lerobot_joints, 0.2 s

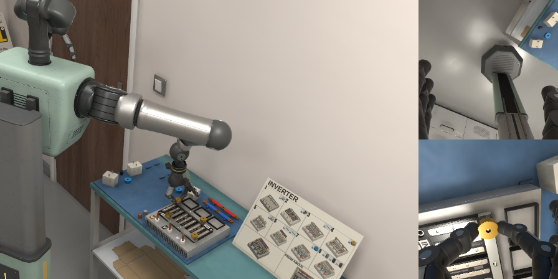R joints 65 76 -101 116 -58 -25 156, 370 -403 88, 8 -6 -100, 85 -52 10, 18, tips 0 -19 144, 23 77 145, 0 17 146, -23 84 143. L joints 150 37 -119 113 -84 46 -114, 438 209 547, 0 0 -100, 0 -100 0, 126, tips 0 76 145, 23 -74 147, 0 -74 147, -23 -74 147. Torso joints 923. Base. Camera -1084 -878 1239, 84 22 -49, 33 -93 14
{"right_j1.pos": 65.5, "right_j2.pos": 76.0, "right_j3.pos": -100.6, "right_j4.pos": 115.6, "right_j5.pos": -58.3, "right_j6.pos": -24.8, "right_j7.pos": 155.7, "right_grip.pos": 14, "right_thumb_x.pos": 0.0, "right_thumb_y.pos": -19.0, "right_thumb_z.pos": 144.2, "right_index_x.pos": 23.0, "right_index_y.pos": 77.4, "right_index_z.pos": 145.0, "right_middle_x.pos": 0.0, "right_middle_y.pos": 16.8, "right_middle_z.pos": 145.9, "right_ring_x.pos": -23.0, "right_ring_y.pos": 84.0, "right_ring_z.pos": 143.1, "left_j1.pos": 150.2, "left_j2.pos": 37.3, "left_j3.pos": -119.5, "left_j4.pos": 113.3, "left_j5.pos": -83.5, "left_j6.pos": 45.9, "left_j7.pos": -113.8, "left_grip.pos": 100, "left_thumb_x.pos": 0.0, "left_thumb_y.pos": 75.7, "left_thumb_z.pos": 144.9, "left_index_x.pos": 23.0, "left_index_y.pos": -74.1, "left_index_z.pos": 146.5, "left_middle_x.pos": 0.0, "left_middle_y.pos": -74.1, "left_middle_z.pos": 146.5, "left_ring_x.pos": -23.0, "left_ring_y.pos": -74.1, "left_ring_z.pos": 146.5, "t1.pos": 922.9, "forward.pos": 0.0, "left.pos": 0.0, "turn_left.pos": 0.0}

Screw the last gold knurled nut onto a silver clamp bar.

{"right_j1.pos": 65.5, "right_j2.pos": 75.9, "right_j3.pos": -100.6, "right_j4.pos": 115.5, "right_j5.pos": -58.3, "right_j6.pos": -24.8, "right_j7.pos": 155.5, "right_grip.pos": 2, "right_thumb_x.pos": 0.0, "right_thumb_y.pos": -12.5, "right_thumb_z.pos": 142.2, "right_index_x.pos": 23.0, "right_index_y.pos": 78.2, "right_index_z.pos": 145.1, "right_middle_x.pos": 0.0, "right_middle_y.pos": 6.8, "right_middle_z.pos": 142.4, "right_ring_x.pos": -23.0, "right_ring_y.pos": 86.5, "right_ring_z.pos": 141.6, "left_j1.pos": 150.1, "left_j2.pos": 37.2, "left_j3.pos": -119.5, "left_j4.pos": 113.3, "left_j5.pos": -83.5, "left_j6.pos": 45.9, "left_j7.pos": -113.9, "left_grip.pos": 100, "left_thumb_x.pos": 0.0, "left_thumb_y.pos": 75.7, "left_thumb_z.pos": 144.9, "left_index_x.pos": 23.0, "left_index_y.pos": -74.1, "left_index_z.pos": 146.5, "left_middle_x.pos": 0.0, "left_middle_y.pos": -74.1, "left_middle_z.pos": 146.5, "left_ring_x.pos": -23.0, "left_ring_y.pos": -74.1, "left_ring_z.pos": 146.5, "t1.pos": 922.8, "forward.pos": 0.0, "left.pos": -0.1, "turn_left.pos": 0.0}
